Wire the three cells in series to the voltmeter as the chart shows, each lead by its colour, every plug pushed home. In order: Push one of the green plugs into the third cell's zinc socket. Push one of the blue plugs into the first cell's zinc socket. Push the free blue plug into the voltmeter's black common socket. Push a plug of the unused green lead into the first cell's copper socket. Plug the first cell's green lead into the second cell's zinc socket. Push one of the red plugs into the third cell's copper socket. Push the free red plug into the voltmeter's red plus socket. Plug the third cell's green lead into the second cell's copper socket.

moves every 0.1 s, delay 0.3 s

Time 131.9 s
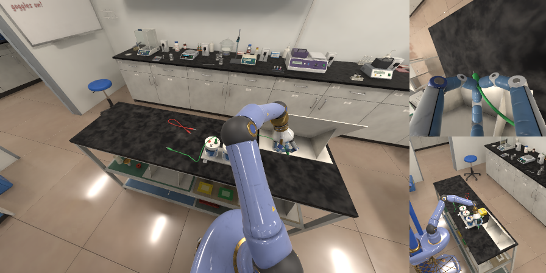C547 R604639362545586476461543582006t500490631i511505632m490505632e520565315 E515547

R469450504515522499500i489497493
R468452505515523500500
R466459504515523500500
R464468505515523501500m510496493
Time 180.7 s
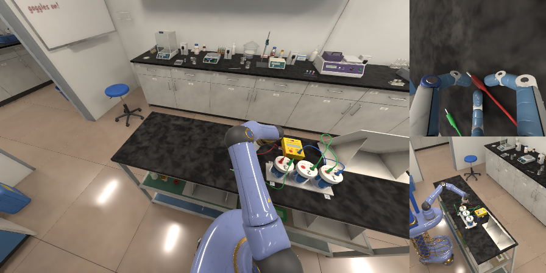C547 R553674377443580516577559478026t500479632i519511632m482511632e527586328 E515547

R501502498t500504500i496498500m504498500
R500503499t500504500
R500503500t500504500i496498500m504498500
Rt500503500i496498500m504498500
R499502500t500503500i496498500m504498500
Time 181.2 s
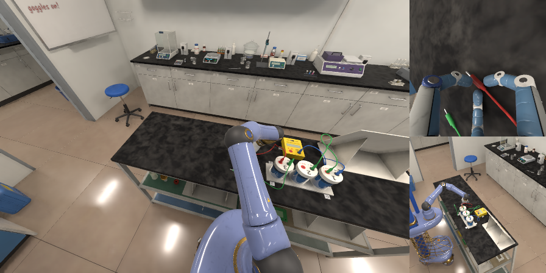C547 R553674377443580517577559478021t500482632i517510632m484509632e527586328 E515547

R499502500t500504500i496498500m504498500
Rt500504500i496498500m504498500
Rt500504500i498500500m500501500
Rt500500499i498500499m502500499
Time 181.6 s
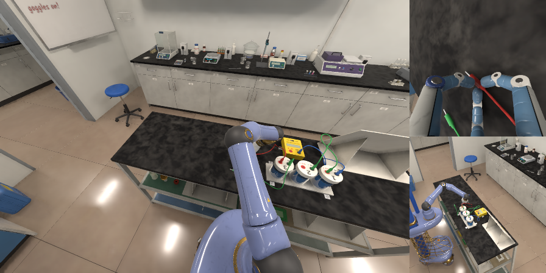C547 R553675377443581517577559478012t500486632i513507632m488506632e527587329 E515547

Rt500502498i495498496m505498496
hold
R499499500t500502499i494498496m506498496
R498495500t500502499i493498496m507498496
R498490500t500502499i492497495m508497495
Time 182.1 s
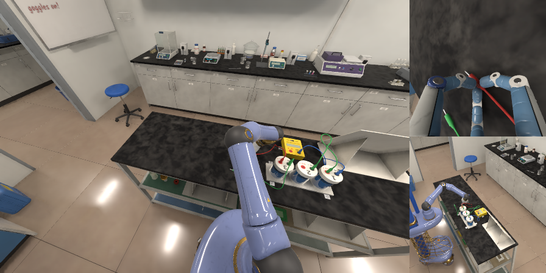C547 R553675377443581517577559478009t500488631i512506633m488506632e527587329 E515547

R499487499t500502499m508497495
R500487500i492497494m509497494
R501487500t500503498i491497494
R501491500m509497494
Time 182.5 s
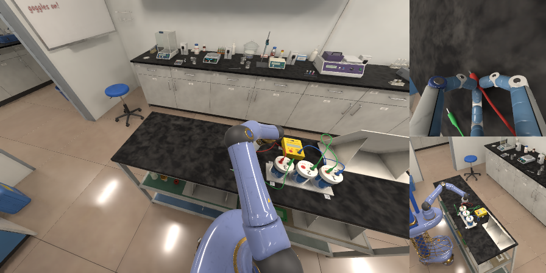C547 R553672377443580517577559478007t500490631i511505632m489505632e527585328 E515547

Rt500504498i490497493m510496493
hold
hold
R503494500499500499500
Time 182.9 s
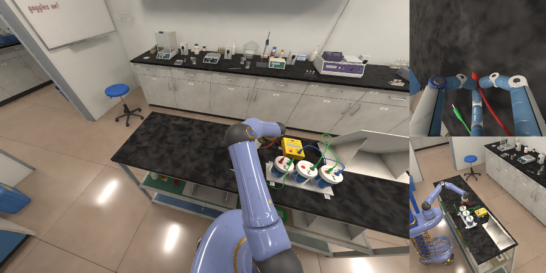C547 R553668377443580517577559478007t500490631i511505632m489505632e527582327 E515547

R506488501499501498500e498497498
R510479502498501496500
R513471502497501494500m510497493
R519461502495501492500e500487494
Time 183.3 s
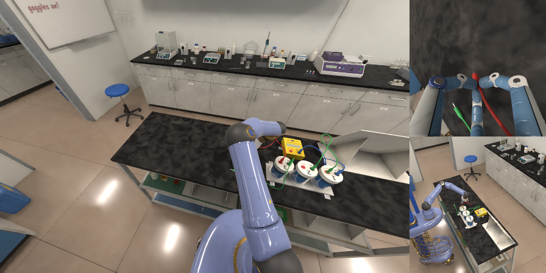C547 R554666377444581516578558477007t500490631i511505632m489505632e527582326 E515547

R523455503494502490500
R526450504494502489500
R528449504494503489500t500503498e511491496
R529448504494503488500m510496493
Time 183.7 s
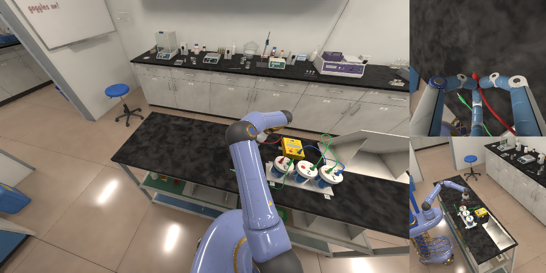C547 R561653378452587512583549473006t500490631i511505632m490505632e527578325 E515547

R528451503494503488500
R531456501495502488500e524491497
R534463500495503488500
R540473501497503487500
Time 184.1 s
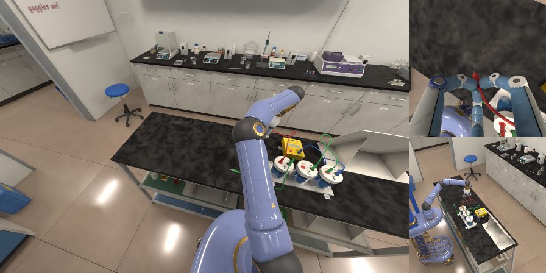C547 R573630379469595506588531465006t500490631i511505632m490505632e531573323 E515547

R545483501499503487500
R550494499500503486500
R553503498500504485500
R550513498499504485500
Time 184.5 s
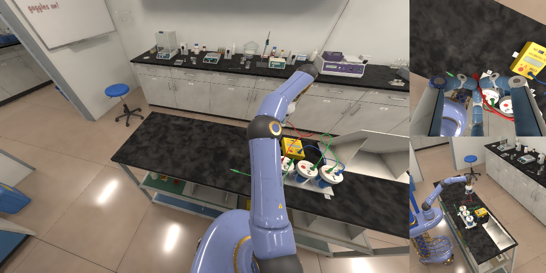C547 R589616379487599501591513460006t500490631i511505632m490505632e542571322 E515547

R546521498498503486500
R539529497495503488500e506523511
R533536495493504489500
R526544494492503490500
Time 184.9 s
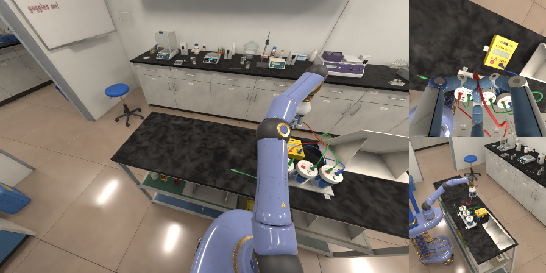C547 R611618378507600500589493455006t500490631i511505632m490505632e550575324 E515547

R520548492492503491500
R514545491493502492500
R509539493495502494500t500505497i490495494m510495494
R505530496497501496500e493521506
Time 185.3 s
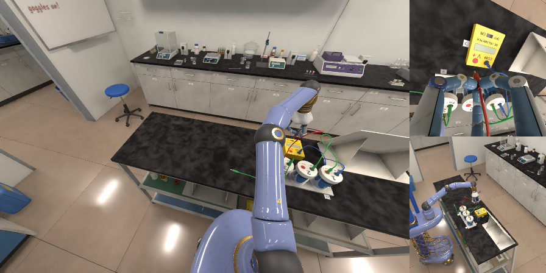C547 R624634376522597489585476453006t500490631i510505632m490505632e553585329 E515547

R504522497498500497500
R502513499499500498500t500506496m510495493
R500507500
R499503500
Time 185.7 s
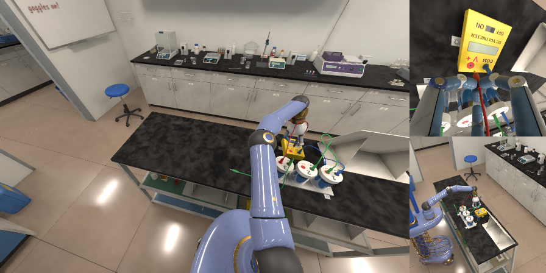C547 R628648373529594482581466453006t500490631i510505632m490505632e551595332 E515547

hold
hold
hold
R500500500
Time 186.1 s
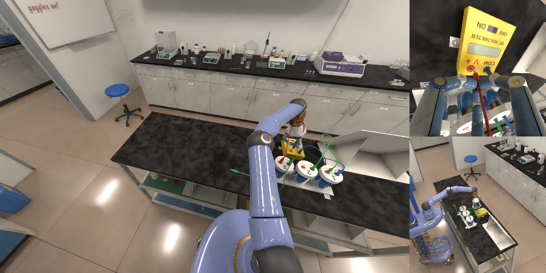C547 R628651373530594482581465453006t500490631i510505632m490505632e550597333 E515547

R500501499501500502500
R500503499502500504500
R501504498504500506500
R500505498504500508500
R500504498503500507500
R500505499502500504500
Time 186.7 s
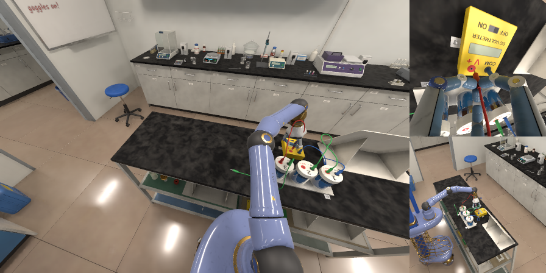C547 R628652373527595483582468452006t500490631i510505632m490505632e550597333 E515547

R500506499501500502500
R500506499
R500505499
R500504500
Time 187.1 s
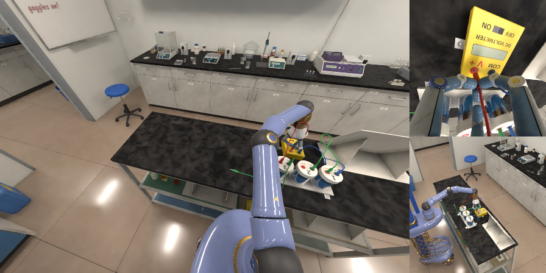C547 R628654372519597487584477451006t500490631i510505632m490505632e553595332 E515547

R500500500
R500498500
hold
hold
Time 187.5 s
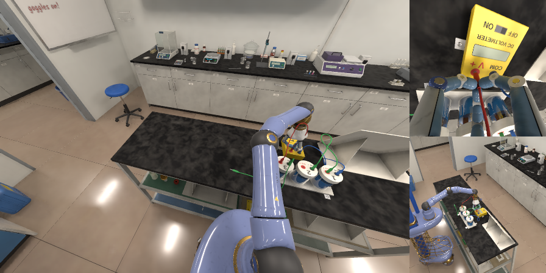C547 R628656372518598488584478451006t500490631i510505632m490505632e553596332 E515547

hold
hold
R499503499
R499506499t500509494i486493488m514493488
R499508499t500510492i483491485m517491485
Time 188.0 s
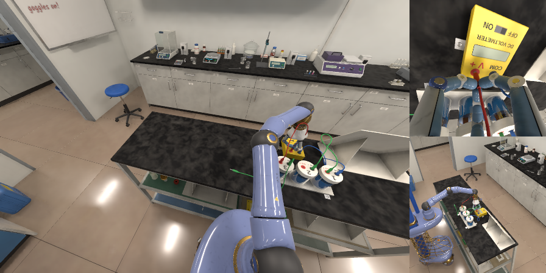C547 R628656372518598488584478451005t500490631i510505633m490505633e553595332 E515547

R499508500
R499509500t500510493
R499511500
R499511500
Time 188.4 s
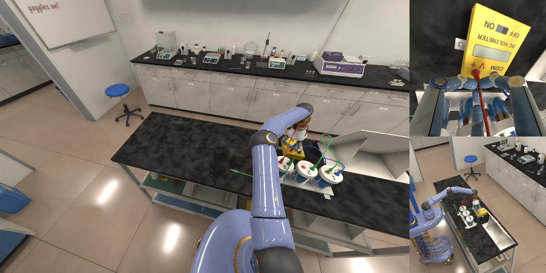C547 R628657372518598488584478451005t500491631i510505632m490505633e553596332 E515547

R499510500
hold
hold
R500506500t500507496i487492491m513492490
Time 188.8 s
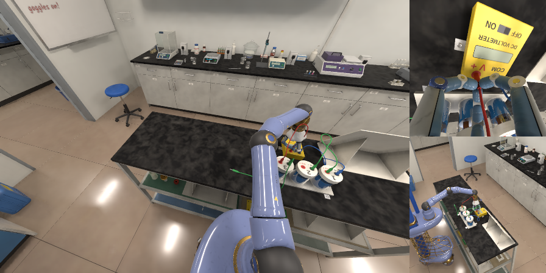C547 R628659372519597488584478451005t500491630i510506632m490505632e553596333 E515547

R500503499t500503498i495497497m505497497
R500501499t500499500i500500501m500500501
R500500500i501501500m499501500
R499498500t500498500i502501500m498501500
R498495501t500497500i503502500m497502500
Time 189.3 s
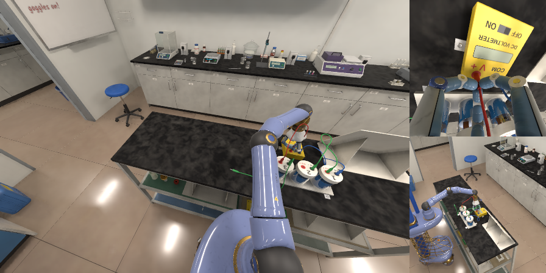C547 R628658372518598488584478451005t500491630i510506632m490505632e553596332 E515547

R495490502t500493501i505503500m494503500
R491486505t500491501i506503500m493504500
R484481509501500501500t500493501
R477477513501500503500t500496501
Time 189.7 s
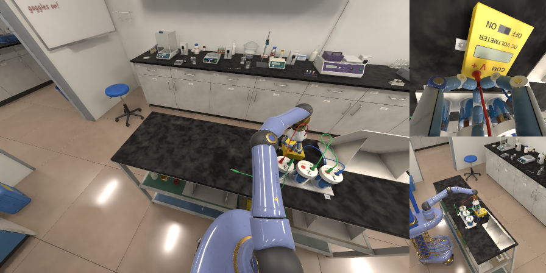C547 R628657372518598488584478451009t500489630i512507632m489506632e552596332 E515547

R469475517502499505500t500498501i501501501
R463476520503499507500e493489497
R457478519504499509500
R453481515505499510500
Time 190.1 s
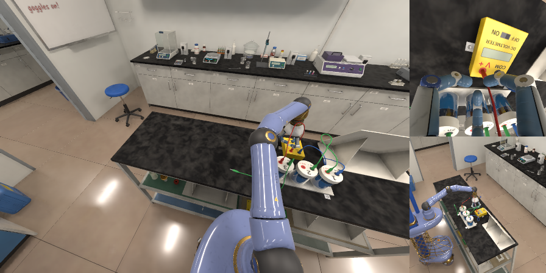C547 R621650376516598489585480451024t500480631i518510632m482510632e550592331 E515547

R448485509505499511500
R446488504505499511500e470483492
R445492498506499511500
R445495493506499511500
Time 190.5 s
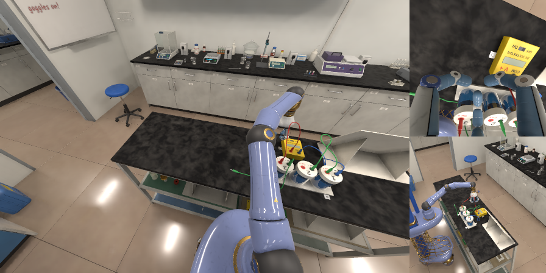C547 R603641383505600494587493451026t500479632i518510633m482510632e545586330 E515547

R443497488505499511500e463479483
R443500487505498511500
R446503484505498511500
R452505480505499511500e472482478
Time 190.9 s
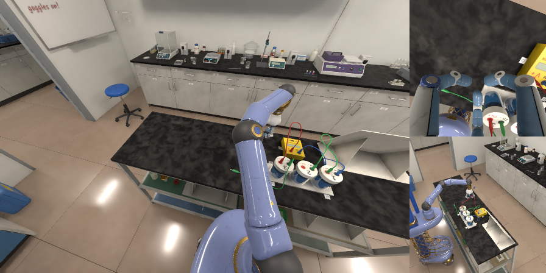C547 R580638383490599503588510453026t500479632i518510633m482510632e530577325 E515547

R462510474505499511500
R472516468505499511500
R484523461505498511500e493484484
R492529455505498511500
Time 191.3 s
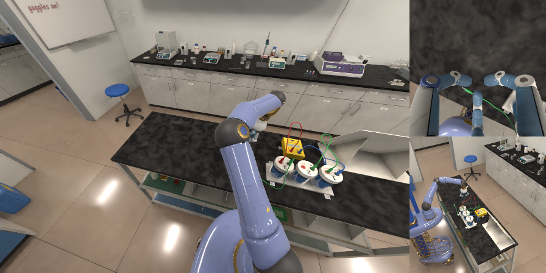C547 R556639377474596511586528456026t500479632i518510633m482510632e516568315 E515547

R497531453504499510500
R501531453504499509500e511494499
R502526459504499508500
R501521467503499506500
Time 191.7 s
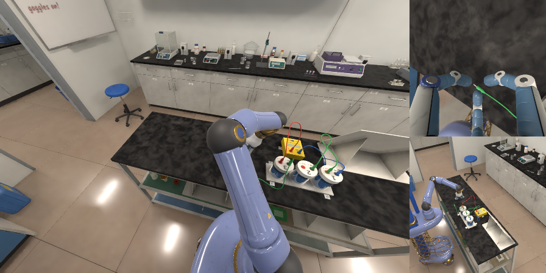C547 R548647364461590518581543461026t500479632i518510633m482510632e512561308 E515547

R501514478502499504500
R501509486501499503500e505504507
R501504493
hold
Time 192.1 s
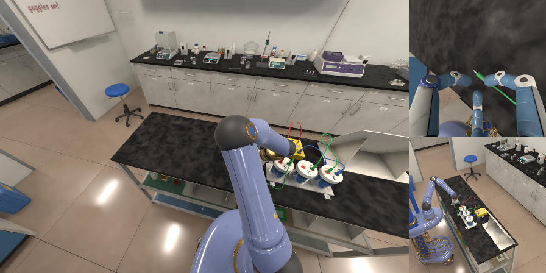C547 R547660344449582524575557466026t500479632i518510633m482510632e517559308 E515547

hold
hold
R498505502
R495511503
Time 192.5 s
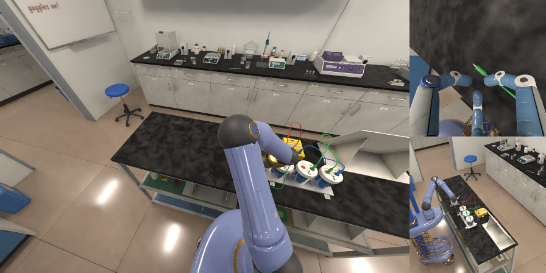C547 R547663340446581525574559467026t500479632i518510633m482510632e518560309 E515547

R491517505
R490520505500500500500
R493519504
R497515502
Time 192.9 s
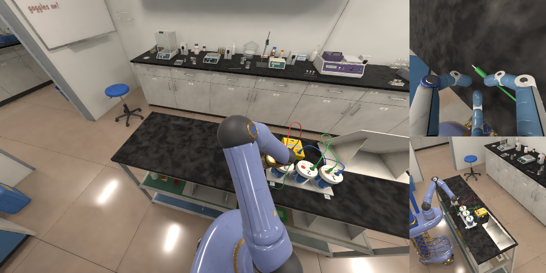C547 R546665341446581524574559467026t500479632i518510633m482510632e518561311 E515547

R499509501
R500504500
R500502500
hold
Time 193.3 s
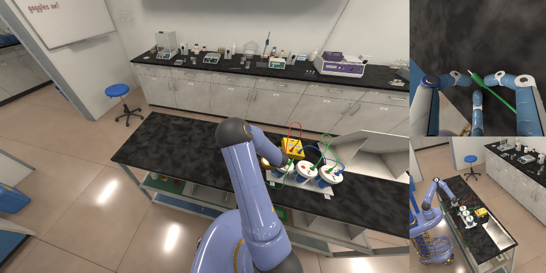C547 R543673342446581524574559467026t500479632i518510633m482510632e517566314 E515547

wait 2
R500500500t500505500i496497500m504498500
R500501501
R500502501t500505500i495497500m504498500e498505503
R501503500t500504500i495498500m504498500
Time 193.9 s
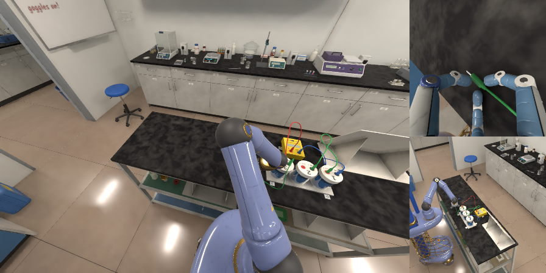C547 R543674343446581524574559467026t500479632i518510633m482510632e518567315 E515547

Rt500503500i495498499m504498500
R500502500t500503500i495498499m504499500
Rt500504500i495498500m505499500
Rt500500499i498500499m502500499
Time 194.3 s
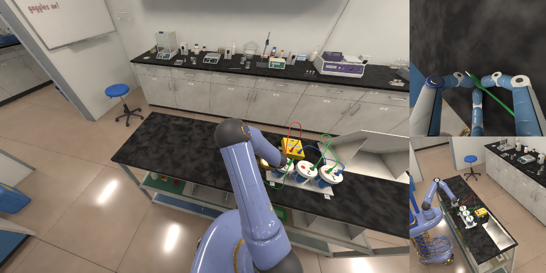C547 R543675343446581524574559467015t500485632i513507633m485507632e517568316 E515547

Rt500502498i495498496m505498496
hold
Rt500502499m506499496
Rt500502499i494498496m506498496
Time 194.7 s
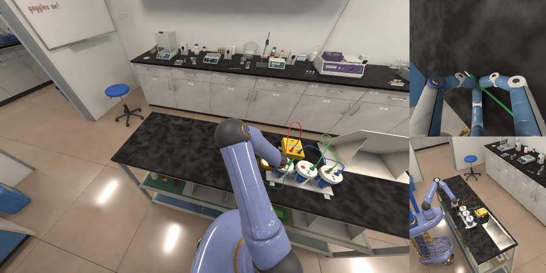C547 R543675343446581524574559467010t500487633i511505634m487506633e517568316 E515547

R499498500t500503499i493498495m507498495
R499494500i492497494m508498495
R499490500i491497494m509497495
R500488500i491497493m509497494
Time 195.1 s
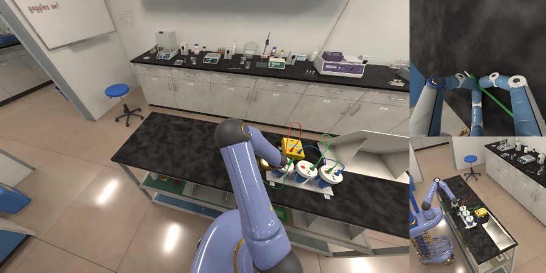C547 R543675343446581524574559467009t500488631i511505632m487505632e517568316 E515547

R500486500t500502499i490497493m510497494
R500486500
R500491500t500503498
hold
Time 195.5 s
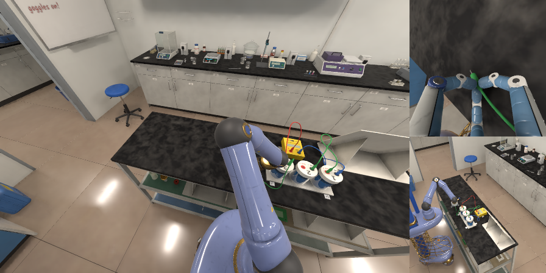C547 R543672343446581524574559467007t500489631i510504632m488505632e517565314 E515547

hold
hold
hold
hold
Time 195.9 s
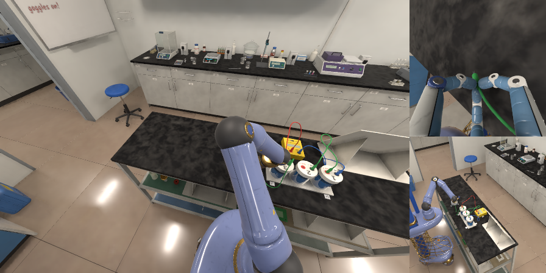C547 R543668343446581525574559467007t500489631i510505631m489505631e517562311 E515547

hold
hold
hold
Rt500506497i491495494m509496494
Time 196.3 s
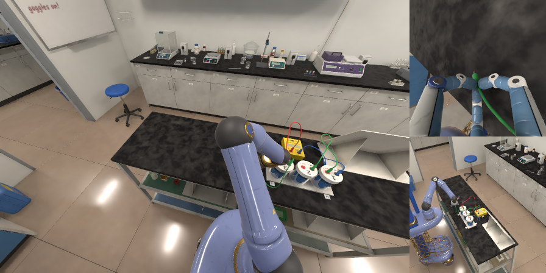C547 R543668343446581524574559467006t500489631i509505631m489505631e517562311 E515547

R501498500500499500500
R502493499501497499500
R505487498503496498500m510496494e498493492
R508479496505493496500
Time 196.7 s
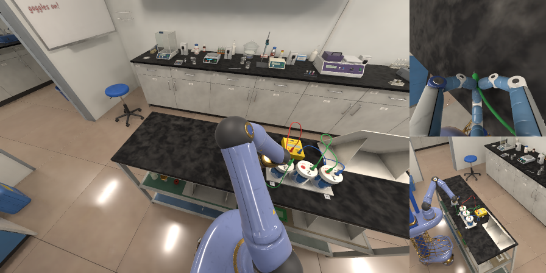C547 R543668343446581524574559467006t500489631i509505631m489505631e517563311 E515547

R512471496507490495500t500506496
R515462494508486493500e503477477
R518456493509484492500
R520451493510482491500
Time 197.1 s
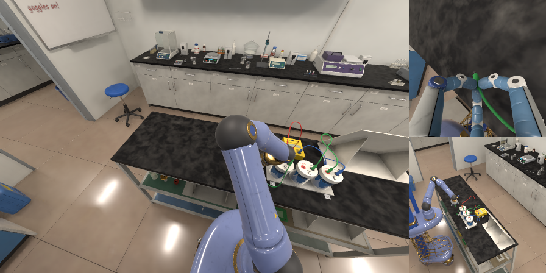C547 R545662342447581524578558474006t500489631i509505632m490505632e517559308 E515547

R523448494511481490500e507475467
R522446494511481490500
R520446494510481490500e508481468
R521447493509480490500
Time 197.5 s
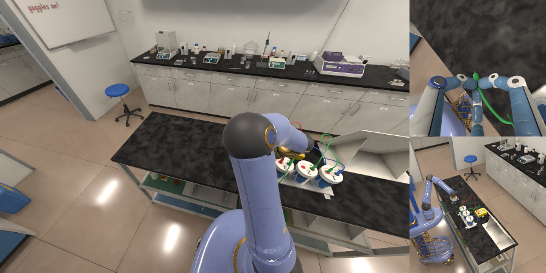C547 R555642339452584525588548504005t500490631i509505632m490505632e519548296 E515547

R523448492509480490500
R525450493509480490500e513489479
R529453494509480490500
R534457496509480490500
